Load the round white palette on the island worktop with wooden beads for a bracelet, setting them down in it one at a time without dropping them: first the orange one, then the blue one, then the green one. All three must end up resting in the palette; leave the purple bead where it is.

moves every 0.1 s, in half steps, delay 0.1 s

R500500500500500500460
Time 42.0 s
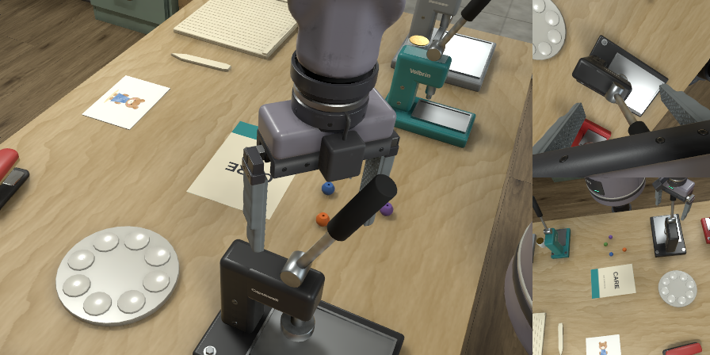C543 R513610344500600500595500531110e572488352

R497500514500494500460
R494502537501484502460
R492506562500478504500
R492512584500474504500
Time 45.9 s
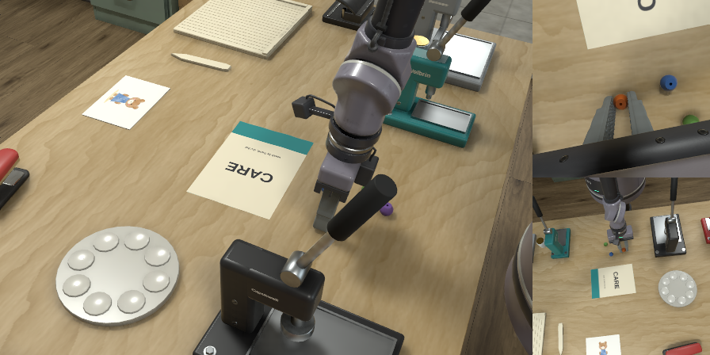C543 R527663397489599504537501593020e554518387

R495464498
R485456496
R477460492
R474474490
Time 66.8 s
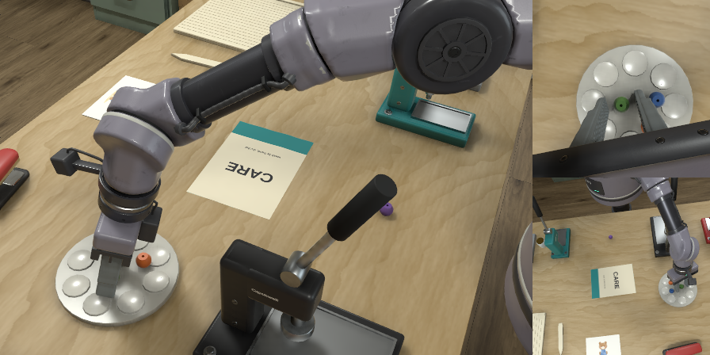C543 R450659367473596501505500600040e539556362

R513418499
R525410498
R540414498
R547430497
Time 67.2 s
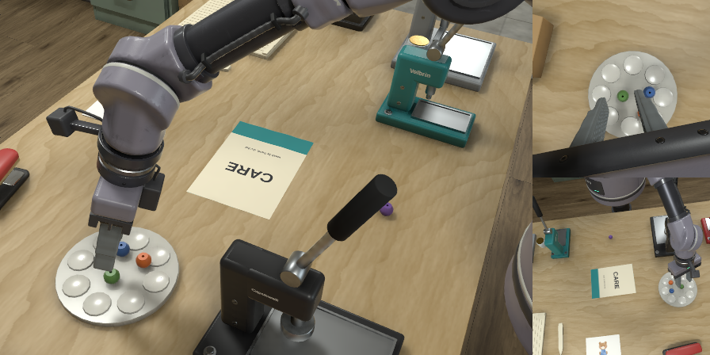C543 R454641366472596501505501600040e543533362

R540452498500500496500
R525474498
R510490498
hold
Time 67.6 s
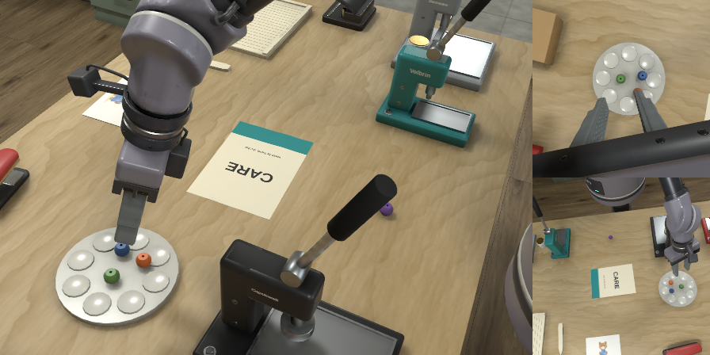C543 R461632366473596501505500600040e546523362

hold
hold
hold
hold
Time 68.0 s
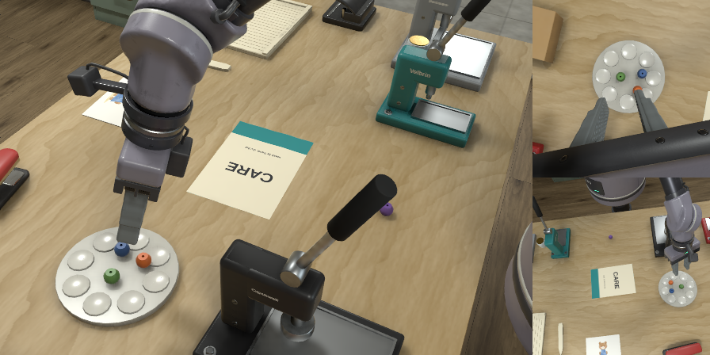C543 R461632366474596501505500600040e546523362

hold
hold
hold
hold
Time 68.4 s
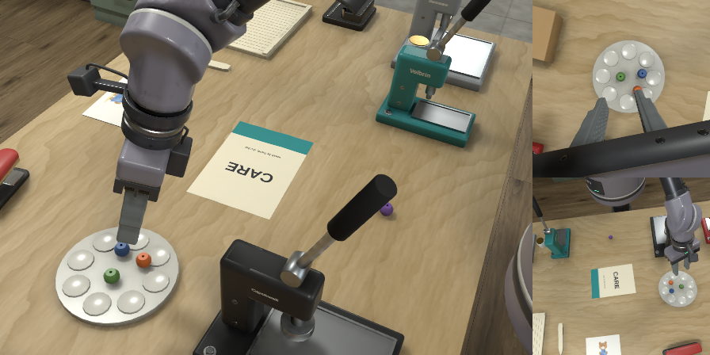C543 R461632366474597501505500600040e546523362

hold
hold
hold
hold
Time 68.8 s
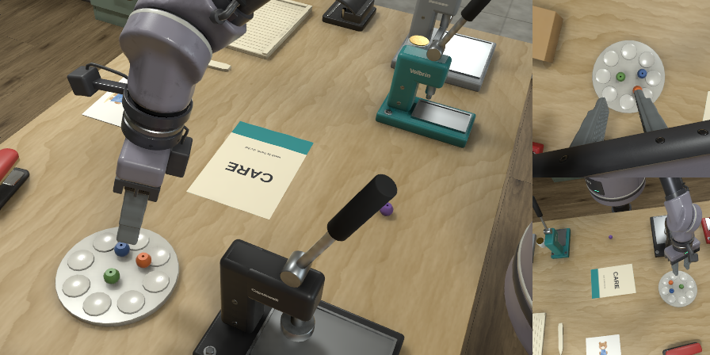C543 R461632366474597501505500600040e546523362

done
